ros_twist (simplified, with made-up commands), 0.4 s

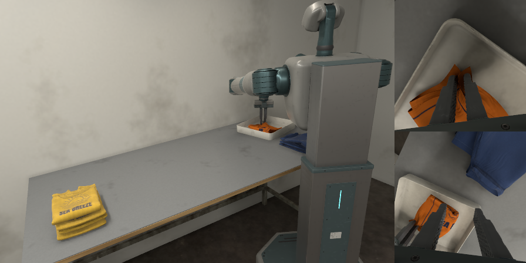R 451 -10 221, 19 13 -97, -83 54 -9, 50. L 742 85 20, 0 3 -100, -11 -99 -3, 14. Base. Camera -1105 536 665, 94 1 -34, -2 -100 -8

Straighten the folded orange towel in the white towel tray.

right_twist: {linear: {x: 0.001, y: 0.000, z: 0.000}, angular: {x: 0.00, y: 0.00, z: 0.00}}
right_gripper: {position: 0.050}
left_twist: {linear: {x: 0.001, y: 0.002, z: 0.027}, angular: {x: 0.00, y: 0.00, z: 0.00}}
left_gripper: {position: 0.013}
cmd_vel: {linear: {x: 0.000, y: 0.000}, angular: {z: 0.000}}
